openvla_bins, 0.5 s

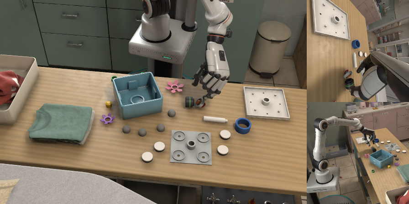R 191 -51 1452, -52 68 52, 47 74 -49, 33, tips 22 28 177, 22 104 178, 9 62 105, -14 57 93, -30 56 84. Camera 1087, 1 -70 -72

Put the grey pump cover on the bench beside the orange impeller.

135 128 131 101 153 188 67 128 128 128 128 128 128 128 128 128 128 128 128 128 128 128
